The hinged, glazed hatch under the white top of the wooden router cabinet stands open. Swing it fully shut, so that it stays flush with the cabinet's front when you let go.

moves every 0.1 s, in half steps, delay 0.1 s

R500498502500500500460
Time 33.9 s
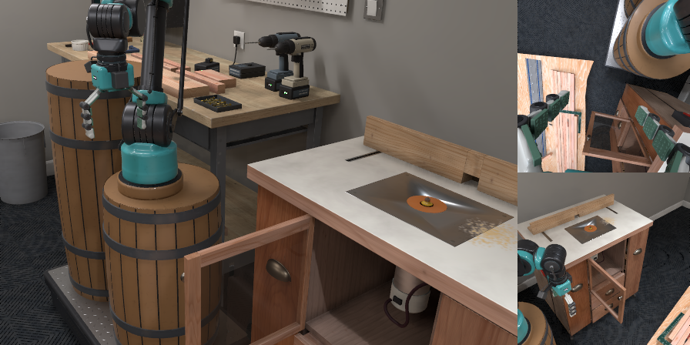C523 R417605545500600500577500564116

R510504494498500498460
R524516480492502494460
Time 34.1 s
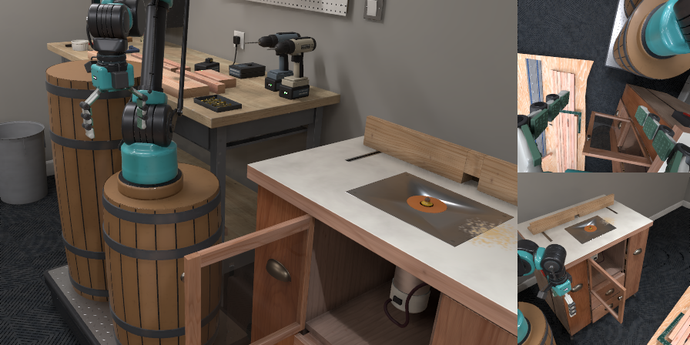C523 R417605545500600500577500564116

R540532465486502490500
R553546453482504486460
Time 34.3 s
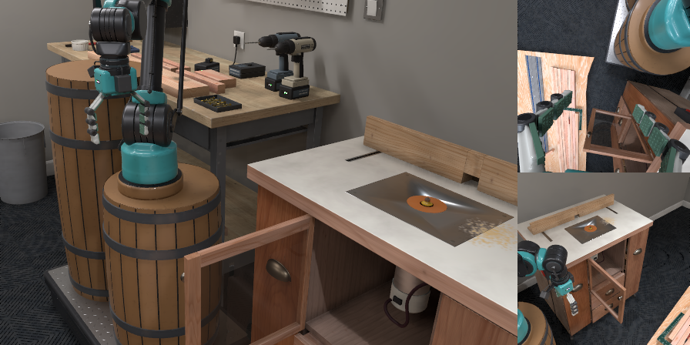C523 R422609540503600495578501563097

R563554445478504484460
R567558443476504482460
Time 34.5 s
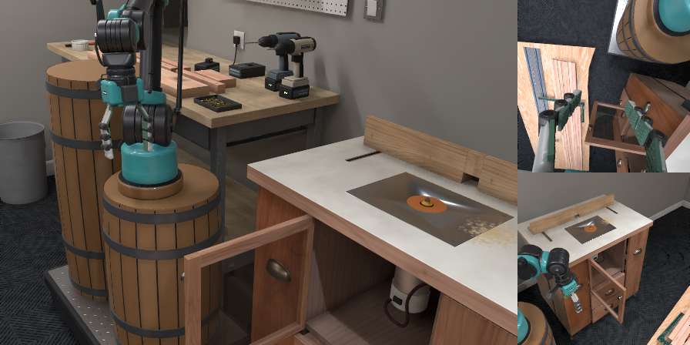C523 R427614536507599489579501562075

R567558445478504482460
R567558443478504482460
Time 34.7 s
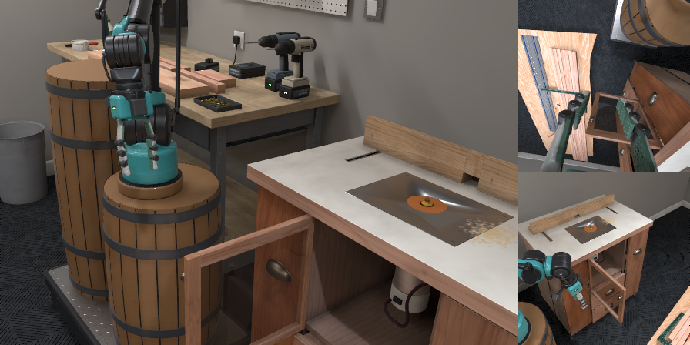C523 R434621529513597480580501560046

R567558443476504482461
R567556443476504482500
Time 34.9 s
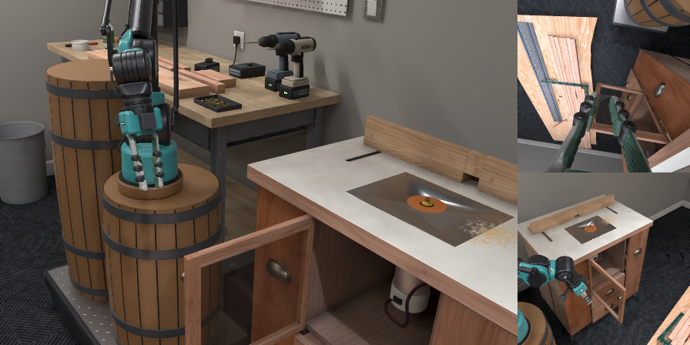C523 R442628523518594472581502559017

R567552443478504482500
R567550441476506482500
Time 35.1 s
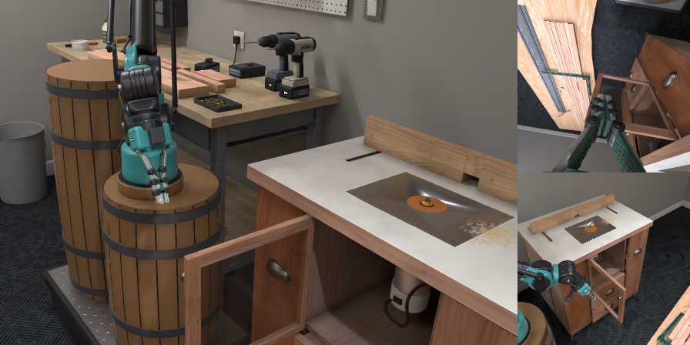C523 R451636514525589462582502557000

R567546439476506482500
R567540437476504482500
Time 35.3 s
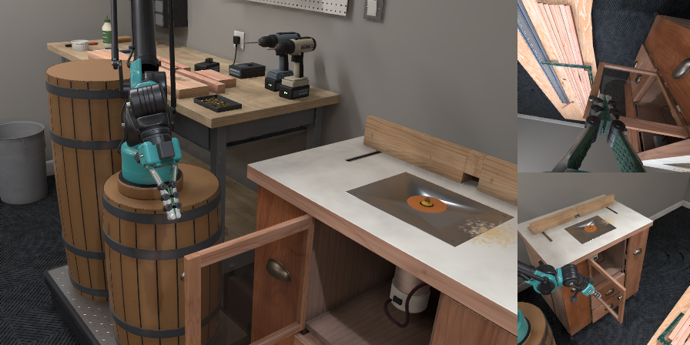C523 R457640509528585455583502555000

R559532441478502482500
R549522447482502484500
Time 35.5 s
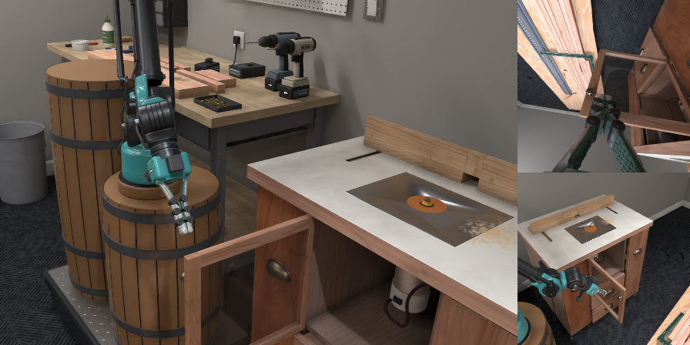C523 R464645502533578447584501554000

R537512461486502488500
R522506478492502494500
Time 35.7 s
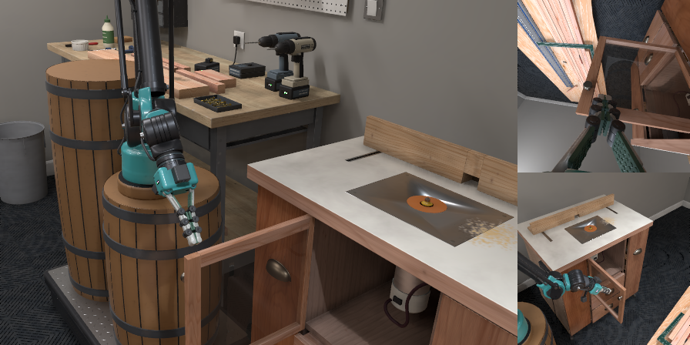C523 R469647497536573442585500553000

R510502490
R504498496498500498500
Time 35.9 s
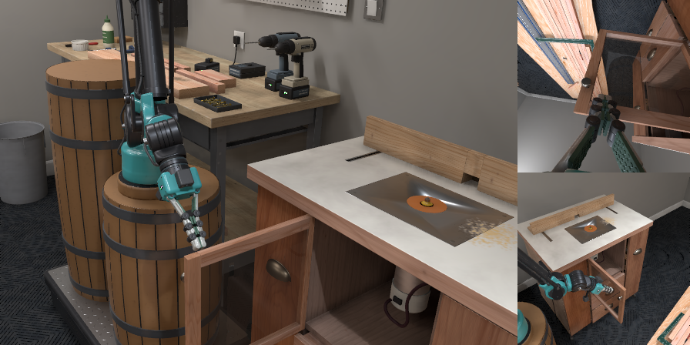C523 R471648495537571440585500553000

hold
R500498502500500500500
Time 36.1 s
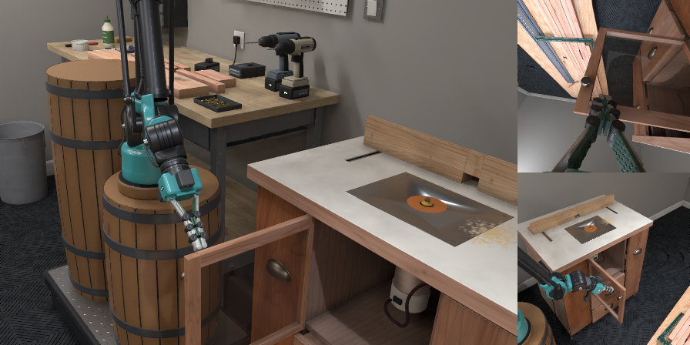C523 R471648494537570440585500553000

R500498502
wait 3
R500494502
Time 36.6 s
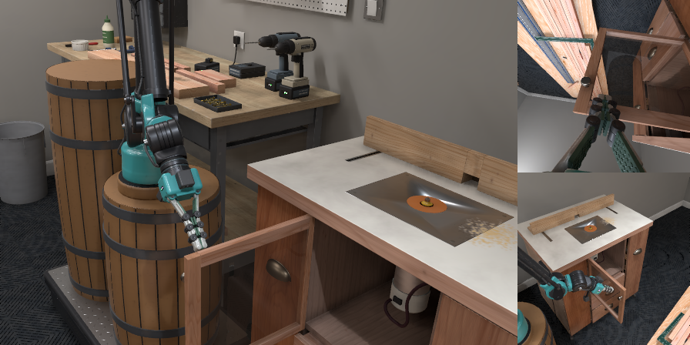C523 R471648494537571440585500553000

hold
hold
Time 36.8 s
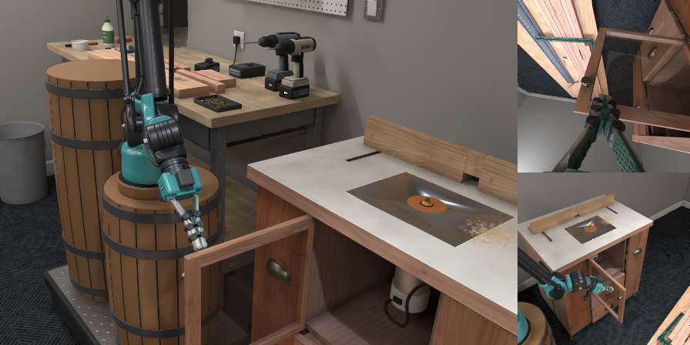C523 R471647494537571440585500553000

hold
R506498492
R514498482
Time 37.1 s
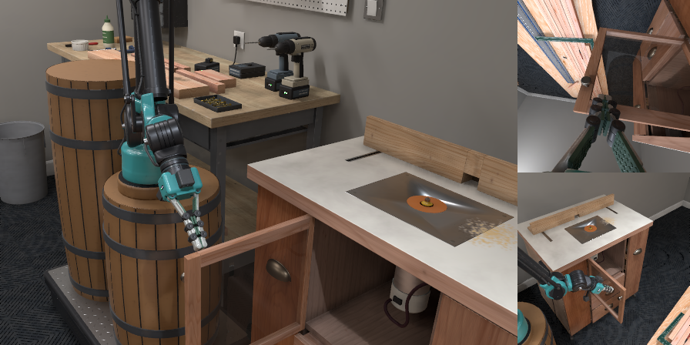C523 R471647494537571440585500553000

R520498474
R526498470498496500500
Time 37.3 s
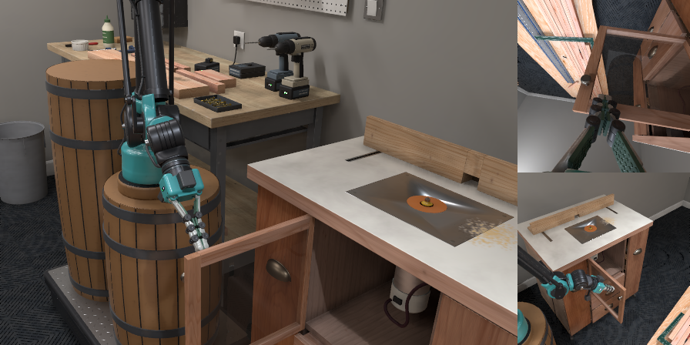C523 R473647492537571440585500553000

R535498457496486498500
R547498447494478494500
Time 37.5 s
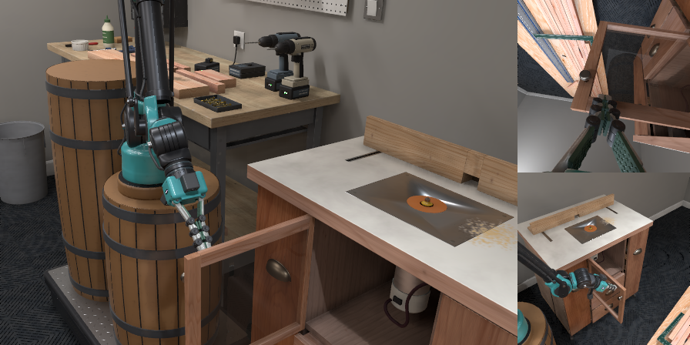C523 R475648489538570440584500554000

R561500437492474492500
R573500435490470492500
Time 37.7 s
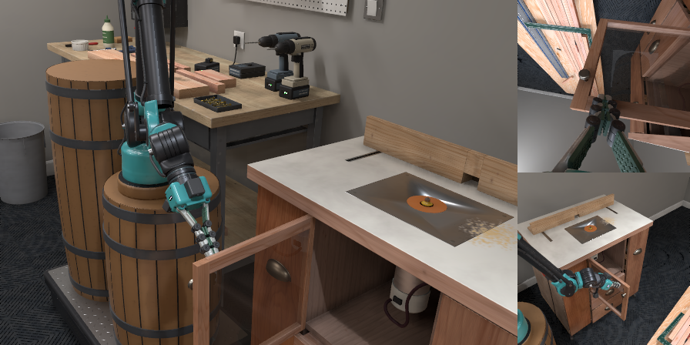C523 R481648483544569442580500560000

R583498439490468490500
R587498445492468490500
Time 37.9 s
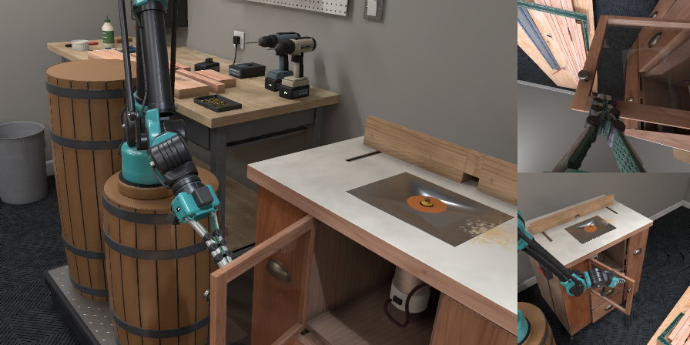C523 R489648475552565445572500569000

R591498453492468490500
R597498461492466488500
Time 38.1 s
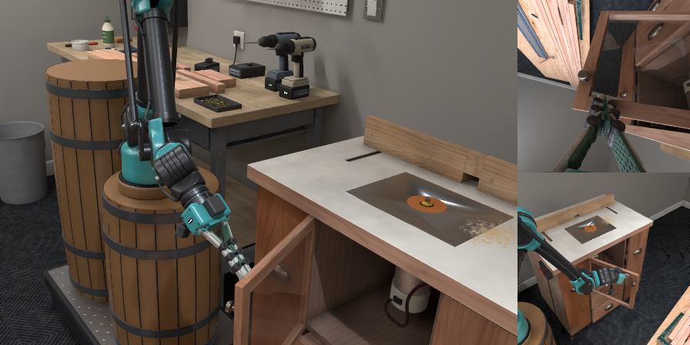C523 R501648467563561451561500579000

R602498471494466488500
R602498479494468488500
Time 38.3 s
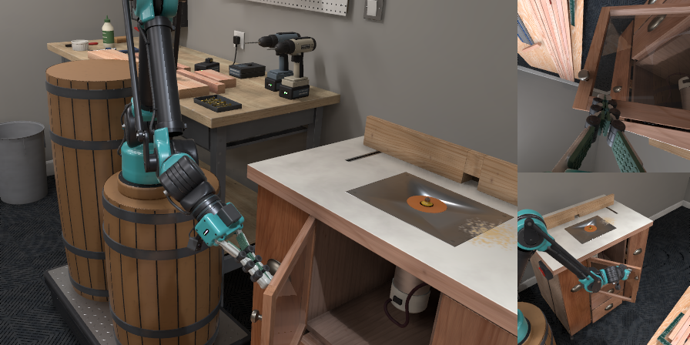C523 R509648464569558456553500585000

R602498487494468488500
R600500495496468488500
